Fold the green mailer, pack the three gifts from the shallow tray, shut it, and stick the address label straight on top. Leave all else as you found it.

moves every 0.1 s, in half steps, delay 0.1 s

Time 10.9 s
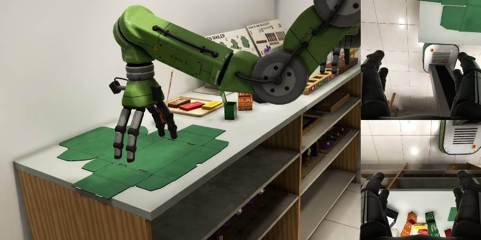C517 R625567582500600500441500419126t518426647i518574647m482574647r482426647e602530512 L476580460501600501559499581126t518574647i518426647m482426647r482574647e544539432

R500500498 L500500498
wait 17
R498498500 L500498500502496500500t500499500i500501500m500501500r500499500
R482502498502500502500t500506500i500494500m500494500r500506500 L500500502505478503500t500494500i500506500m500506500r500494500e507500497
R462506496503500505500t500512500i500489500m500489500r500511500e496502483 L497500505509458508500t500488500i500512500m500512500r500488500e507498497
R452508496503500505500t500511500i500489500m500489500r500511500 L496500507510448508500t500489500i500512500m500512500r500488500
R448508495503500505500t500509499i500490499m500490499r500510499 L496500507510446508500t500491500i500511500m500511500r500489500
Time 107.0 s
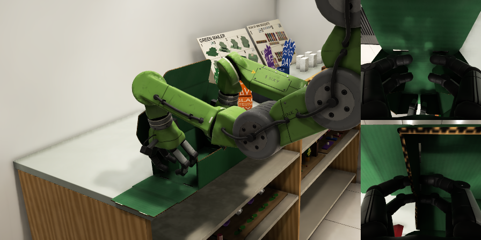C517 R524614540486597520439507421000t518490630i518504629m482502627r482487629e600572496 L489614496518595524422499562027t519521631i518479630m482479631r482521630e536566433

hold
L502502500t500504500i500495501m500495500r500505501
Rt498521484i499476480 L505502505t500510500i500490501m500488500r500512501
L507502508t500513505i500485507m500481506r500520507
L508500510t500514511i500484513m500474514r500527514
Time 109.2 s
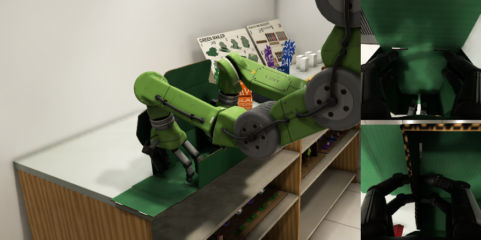C517 R524614540486597520439507421000t520489630i518504628m482502628r482487629e600571496 L488614496518595524422499562076t518548647i518456646m482451647r482548647e536566432

Rt498521483i500476482 L454498447t500496500i500512485m500511491r500488489
L451492442t500494496i500504493m500512485r500488486
L453482435498496500500t500492492i500503494m500509487r500496493
L457468423498488498500t500491489m500504493r500497494
Ri501475480 L467460417497476495500t500490489i500500499m500500499r500500499
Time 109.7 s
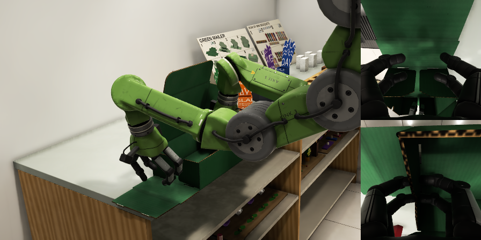C517 R524615540486597520439507421000t517489630i518504629m482502628r482487629e600572496 L476611480518595525419500559054t518538639i518468631m482468631r482533633e531564427

L481462424494456491500t500490497i500507498m500507499r500492497
L492468433491440486500t500504504i500501500m500501500r500500499
L498474440489434483500t500503501m500500499r500500499
L500482445489434483500t500498495i500501499m500501499r500498499
L500492445489434483500t500489495i500513495m500513495r500486495
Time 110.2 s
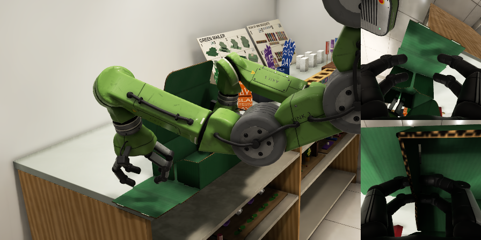C517 R524615540486597520439507421000t517489630i518504629m482502628r482487629e600572496 L473603462515595527402512513047t518533635i518470631m482470631r482530631e533563419

L496504444489434483500t500499497i500499500m500499500r500501500
L492516443488434481500t500502498
L488530442486436481500
L486542442484436480500i500496501
L486552442484436478500
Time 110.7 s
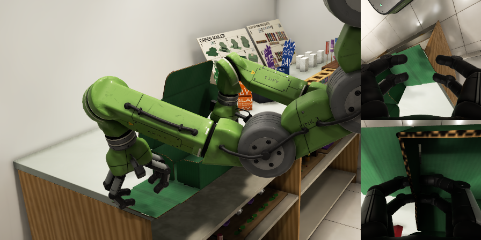C517 R524615540486597520439507421000t517489630i518504629m482502628r482487629e600572496 L471609446516596525415526455046t518531631i518470630m482470630r482531630e533567414

L488554440486436479500
L493544447487448483500
L498524471491470492500
L500506492
hold
